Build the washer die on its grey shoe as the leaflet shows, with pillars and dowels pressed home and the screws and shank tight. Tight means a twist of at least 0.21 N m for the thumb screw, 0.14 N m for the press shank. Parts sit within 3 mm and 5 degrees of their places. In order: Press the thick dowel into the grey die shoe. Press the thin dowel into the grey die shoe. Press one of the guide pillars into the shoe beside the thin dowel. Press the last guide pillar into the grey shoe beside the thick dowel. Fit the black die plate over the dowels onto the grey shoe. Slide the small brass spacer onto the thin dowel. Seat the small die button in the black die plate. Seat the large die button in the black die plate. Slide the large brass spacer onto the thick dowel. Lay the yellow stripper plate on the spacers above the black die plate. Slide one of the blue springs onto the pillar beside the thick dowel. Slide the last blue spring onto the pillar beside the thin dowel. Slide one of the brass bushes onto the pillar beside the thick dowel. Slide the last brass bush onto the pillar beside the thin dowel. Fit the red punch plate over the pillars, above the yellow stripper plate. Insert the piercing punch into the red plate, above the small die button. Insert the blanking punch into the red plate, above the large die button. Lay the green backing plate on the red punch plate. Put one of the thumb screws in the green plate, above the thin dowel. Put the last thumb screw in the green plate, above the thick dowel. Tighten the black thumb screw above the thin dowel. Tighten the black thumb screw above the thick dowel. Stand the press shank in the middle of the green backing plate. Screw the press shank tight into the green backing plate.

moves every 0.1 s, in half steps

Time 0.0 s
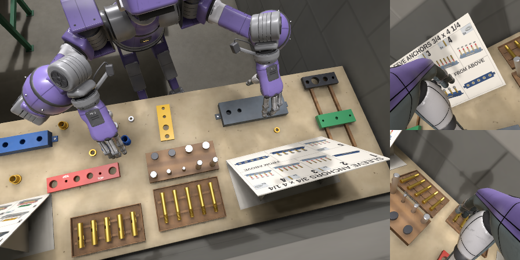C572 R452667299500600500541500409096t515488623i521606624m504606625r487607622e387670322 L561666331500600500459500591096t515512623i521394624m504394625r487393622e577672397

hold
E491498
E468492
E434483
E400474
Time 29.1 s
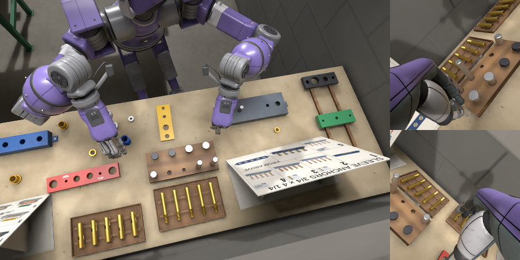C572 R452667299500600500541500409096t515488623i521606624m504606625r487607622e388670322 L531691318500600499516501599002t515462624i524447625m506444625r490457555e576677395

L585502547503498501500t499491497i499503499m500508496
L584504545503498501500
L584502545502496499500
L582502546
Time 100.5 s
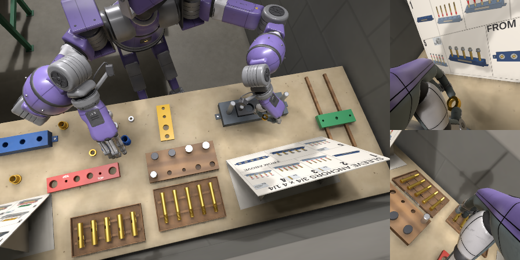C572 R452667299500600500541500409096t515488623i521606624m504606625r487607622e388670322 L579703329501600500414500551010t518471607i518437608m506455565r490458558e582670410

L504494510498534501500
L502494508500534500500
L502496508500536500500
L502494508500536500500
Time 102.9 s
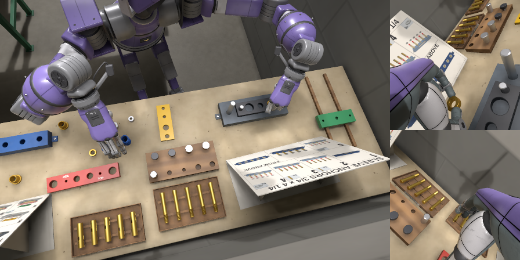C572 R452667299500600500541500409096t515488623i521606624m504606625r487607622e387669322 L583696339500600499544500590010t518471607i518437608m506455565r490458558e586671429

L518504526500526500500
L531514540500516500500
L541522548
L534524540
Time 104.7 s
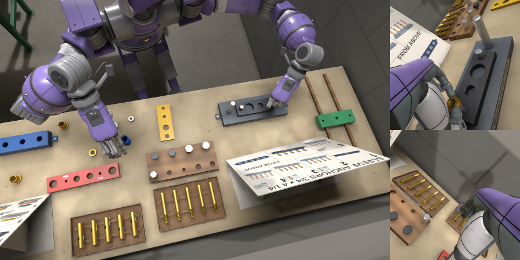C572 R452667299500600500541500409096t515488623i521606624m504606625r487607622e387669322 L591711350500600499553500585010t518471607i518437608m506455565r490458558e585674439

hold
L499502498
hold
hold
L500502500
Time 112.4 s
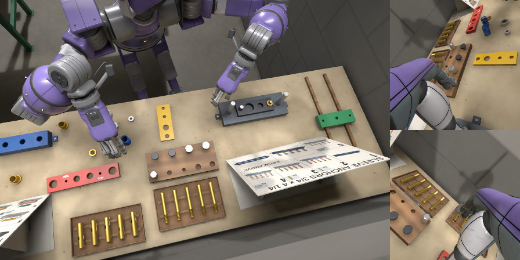C572 R452667299500600500541500409096t515488623i521606624m504606625r487607622e388670322 L535688347501600500560500580084t515502625i523404627m506402625r490460566e585667424

Re498498501 L409502493501502502500t500494499i500504498m500508500e490488445
L409504493501502502500t500497500i500506499
L408506491t500491500i500508500m500510500
L409510490500502500500t500495500i500505500m500505500
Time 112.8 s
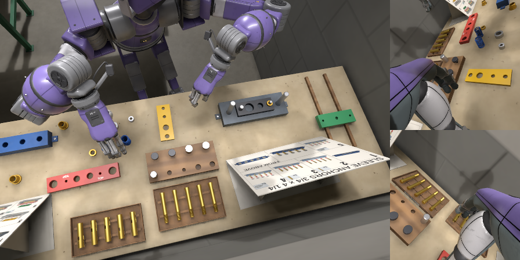C572 R452667300500600500541500409096t515488623i521606624m504606625r487607622e387670322 L516689345500600500561500580069t515496625i523413626m506411625r490460566e582665411

L411510489i500504500m500505500
L411514489t500497500i500503500m500504500e471488429
L411518489t500496500i500504500m500505500e463486429
L410518487
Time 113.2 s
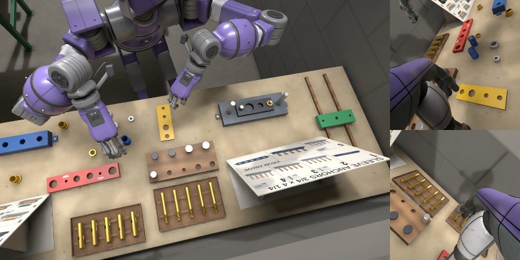C572 R452667300499600500541500409096t515488623i521606624m504606625r487607622e388670322 L497692343501600500561499579058t515491625i523418626m506418625r490460566e576662396

L411516484t500496500i500503500m500503500
L411522484t500499500i500501500m500501500
L412520486t500494500i500503500m500503500r500500498
L412520486t500496500r500500501
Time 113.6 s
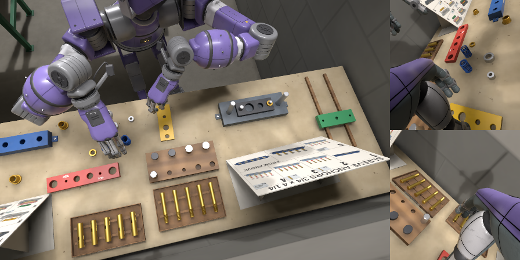C572 R452667299500600500541500409096t515488623i521606624m504606625r487607622e388670322 L478696340501600500561499579052t515487625i523420626m506420625r490460565e564661380

L413518485t500498500m500501500r500500501e435496439
L412520486t500494499i500504499m500504499r500499499e431492444
L414522487t500499500i500501500m500501500r500499500
L422526487t500495500i500503500m500503500r500500499
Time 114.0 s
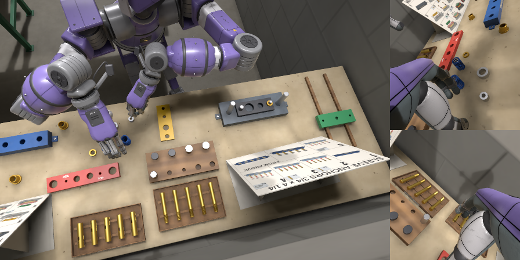C572 R452666299500600500541500409096t515488623i521606624m504606625r487607622e387669323 L461699337501600500561499579042t515481624i523424625m506424625r490459565e550660368

L435536490t500501500i500499500m500499500r500501501
L455538492i501500500m500501500
L472548493r500500501
L481556495
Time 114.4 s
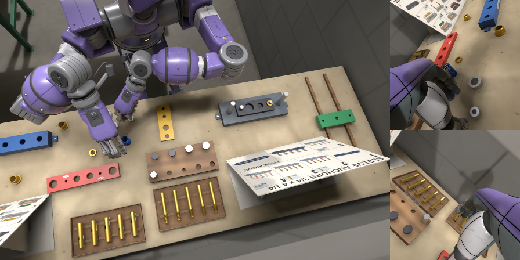C572 R452667300500600500541500409096t515488623i521606624m504606625r487607622e387669323 L450708335501600500561499579043t515482624i524424625m506424625r490460566e540665362

L488556496
L493554497e495528496
L496546498
L500536500
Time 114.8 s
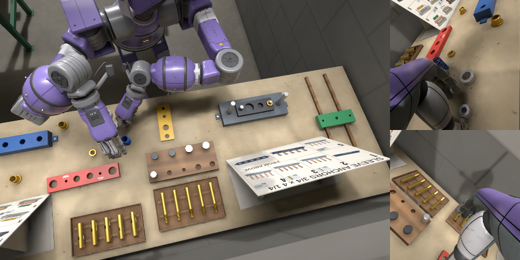C572 R452667299500600500541500409096t515488623i521606624m504606625r487607622e388670322 L448719334501600500561500579043t515482624i524424625m506425625r490460566e539671361

L500530500
L501528502
L501520502
hold
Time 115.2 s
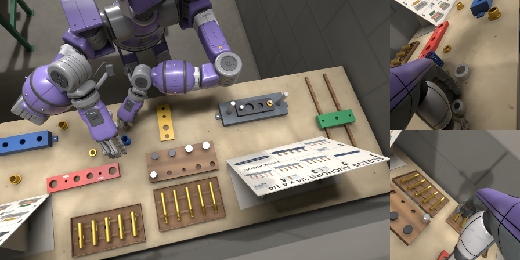C572 R452667299500600500541500409096t515488623i521606624m504606625r487607622e388670322 L448724334500600500561500579043t515482624i524424625m506425625r490460566e539674362

hold
hold
Lt500495500i499505500m500504500
hold
Li500505500m500505500
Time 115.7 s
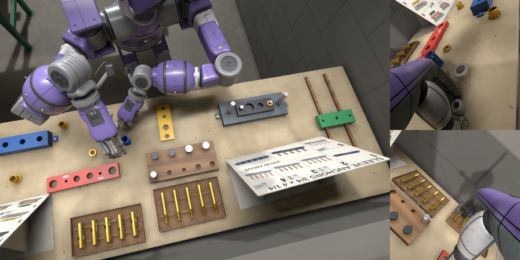C572 R452667299500600500541500409096t515488623i521606624m504606625r487607622e388670322 L448724334500600500561500579035t515478624i523429625m506428625r490460566e539675362

Lt500496500i500505500m500504500
Li500505500m500504500
Lt500496500i500505500m500504500
Lt500496500i500505500m500504500
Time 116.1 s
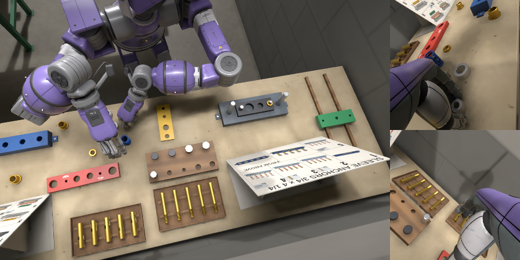C572 R452667299500600500541500409096t515488623i521606624m504606625r487607622e388670322 L448724334500600500561500579025t515474624i524435625m506434625r490460566e539675362

Lt500496500i500505500m500504500
Lt500496500i500505500m500505500
Lt499496500i500505500m500505500
Lt499496500i500506500m500505500
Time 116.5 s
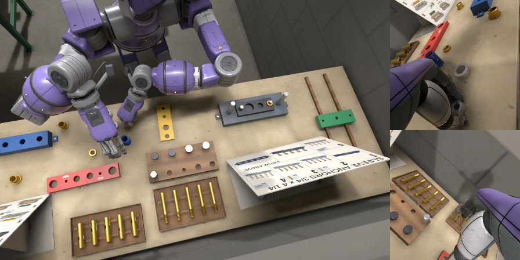C572 R452667299500600500541500409096t515488623i521606624m504606625r487607622e388670322 L448724334500600500561500579017t515471624i524439626m506438625r490460566e539675362

Lt500499500i500501500m501500500
Lt501495499i499502499m500501499r500500499
Lt501490497i499504498m500503498r500500497
hold
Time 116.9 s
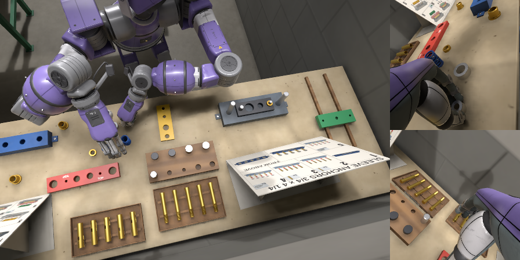C572 R452667299500600500541500409096t515488623i521606624m504606625r487607622e388670322 L448724334500600500561500579015t515470624i524440626m506439625r490460564e539675362

Li499506498m500505498r500500497
Lr500500497
L500494500t501491498r500500497
L500482500m499504499r500500497
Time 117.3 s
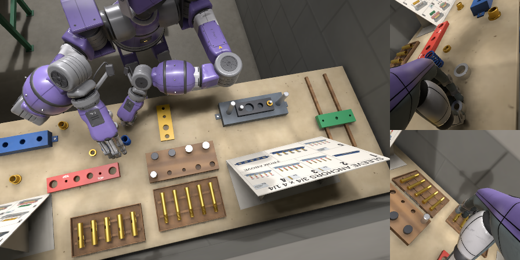C572 R452667299500600500541500409096t515488623i521606624m504606625r487607622e388670322 L448724334500600500561500579015t515470624i524441625m507440625r490460561e539674362

L500472500
L500464500r500499497
L503450501
L506432499e507454503
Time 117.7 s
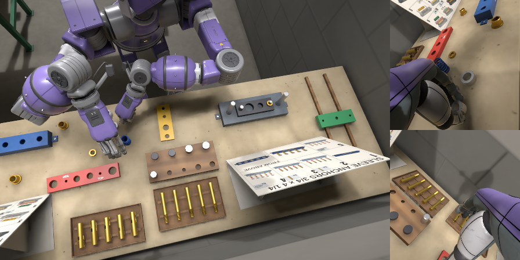C572 R452667299500600500541500409096t515488623i521606624m504606625r487607622e388670322 L449716334500600500561500579015t515470624i524441625m506440625r490459557e539670362

L513424499r500499499e511450507
L521420499e517448513
L536426501500496500500
L550442505500492500500r500499499
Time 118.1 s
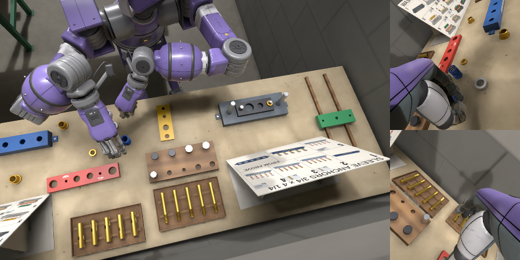C572 R452666299500600500541500409096t515488623i521606624m504606625r487607622e387669323 L453701334500600499560500580015t515470624i524441625m506440625r490458556e543660364

L568460508500490500500
L582474508500488500500
L594484508500486500500
L595488510502486499500
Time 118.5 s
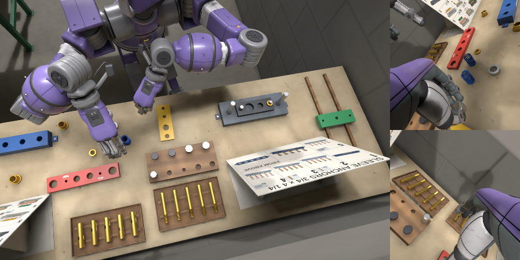C572 R452667300500600500541500409096t515488623i521606624m504606625r487607622e387669323 L472694336500600499552501585015t515470624i524441625m506440625r490457556e556658373

L598488510502486499500
Re502500499 L597486513502486499500e567500571
L597486513500486500500e563500576
L596486511500486500500e556502576
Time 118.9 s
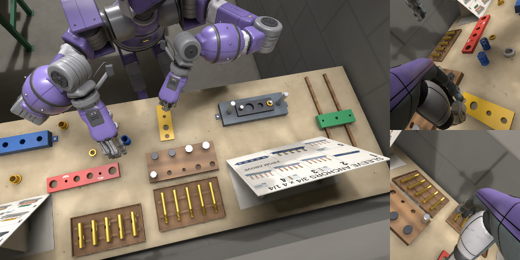C572 R452667300500600500541500409096t515488623i521606624m504606625r487607622e387670322 L492691339500600499544501590015t515470624i524441625m506440625r490457556e570659387

L595488510502486499500
L598486510502486499500
L596486511502486499500
L596488511500486500500
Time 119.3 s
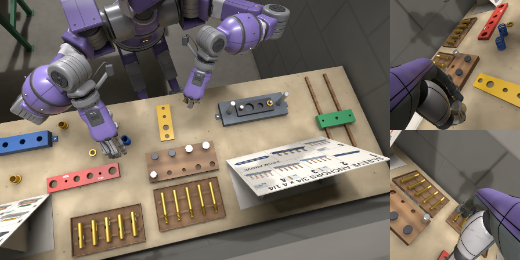C572 R452667300500600500541500409096t515488623i521606624m504606625r487607622e387669323 L511689341500600500534500594015t515470624i524441625m506440625r490457556e579661403

L595490510500486500500
L593492511502486499500
Re502500499 L595494510501484497500e518504571
L598496510499484498500e513504572
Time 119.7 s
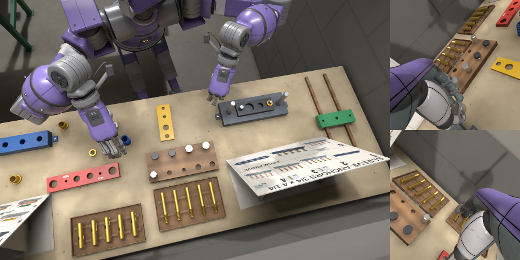C572 R452667299500600500541500409096t515488623i521606624m504606625r487607622e387669322 L531687343500600500524500597014t515470624i524441625m506440625r490457556e584663418

L596496511500486500500e509508565
L598496510500486500500e506508560
L597500509500486500500
L599502508502486499500
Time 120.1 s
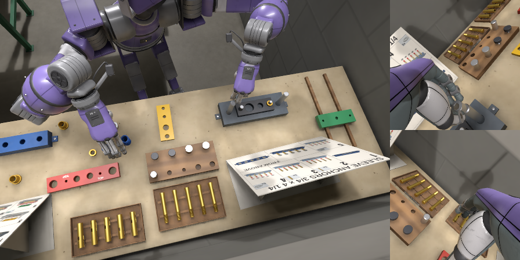C572 R452667299500600500541500409096t515488623i521606624m504606625r487607622e387669322 L551687345500600500515500599014t515469624i524441625m506440625r490457556e586665431

L597502509502486499500
L596500507499486498500
L588504505499488498500
L581512506500488500500
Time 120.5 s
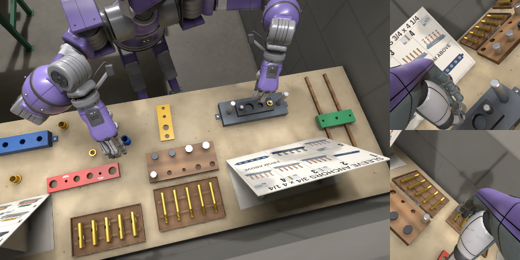C572 R452667300500600500541500409096t515488623i521606624m504606625r487607622e387669322 L568687347500600500506500600014t515469624i524441625m506440625r490457556e586667438

L561524505500492500500
L547536504499494498500
L529548501501496497500
L519558500
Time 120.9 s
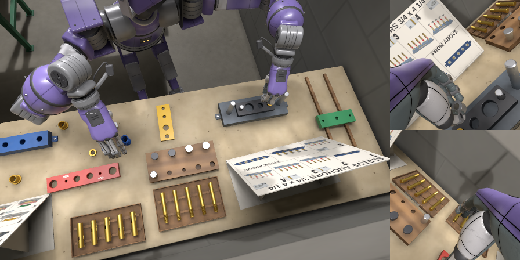C572 R452667300500600500541500409096t515488623i521606624m504606625r487607622e387669322 L579696347500600500502500600014t515469624i524441625m506440625r490457556e585669442

L510564501
L507560503
L505552504
L504540502
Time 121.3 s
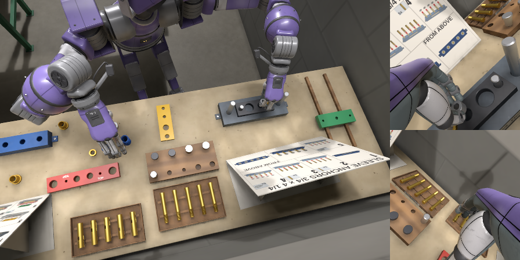C572 R452667300500600500541500409096t515488623i521606624m504606625r487607622e387669322 L581707348501600500501500600014t515469624i524441625m506440625r490457556e585671445

L502534499
L502528499
L500518500
hold
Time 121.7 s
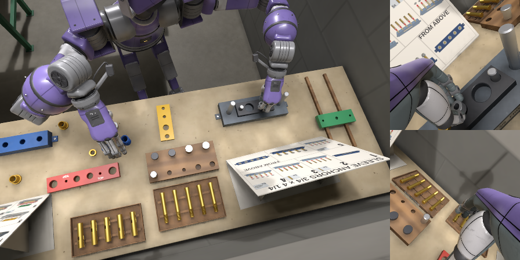C572 R452667299500600500541500409096t515488623i521606624m504606625r487607622e387669322 L581712348501600500502500600014t515469624i524441625m506440625r490457556e585672446

hold
L500500500
L502502499
L503504501
L502506499
L502508499
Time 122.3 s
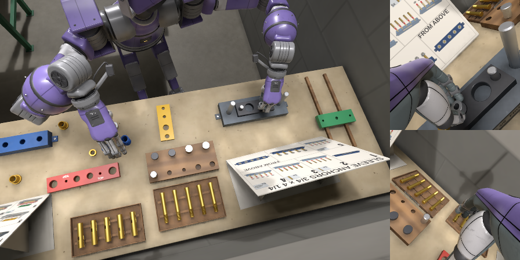C572 R452667299500600500541500409096t515488623i521606624m504606625r487607622e387669322 L581713348501600500502500600014t515469624i524441625m506440625r490457556e585672446

L502508499
L500508500
L500506500
hold
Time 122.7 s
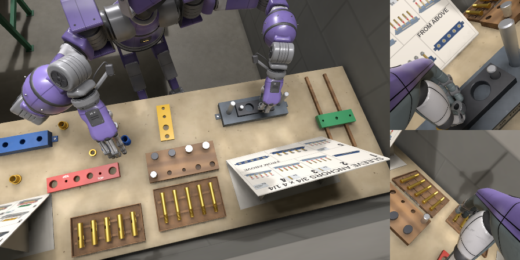C572 R452667300500600500541500409096t515488623i521606624m504606625r487607622e387669322 L581714348501600500501500600014t515469624i524441625m506440625r490457556e585673446

hold
L500502500t501495499i500502499m500502499
L500500500t500499500i500499500m500501500
L498500501t500501500m500499500
Lt500502500i500499500m500498500
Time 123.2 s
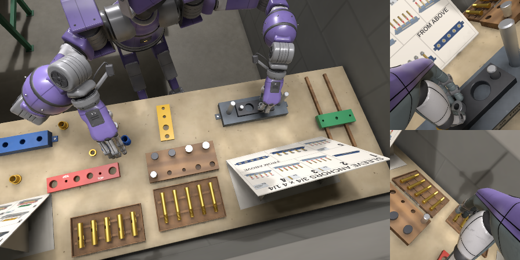C572 R452667299500600500541500409096t515488623i521606624m504606625r487607622e387670322 L581714348501600500502500600016t515471625i524439626m506439626r490457556e585673446

Lt500502500i500498500m500497500
Lt500503500i500497500m500497500
Lt500509500i500490500m500492500r500501504
Lt500509500m500492500r500501505
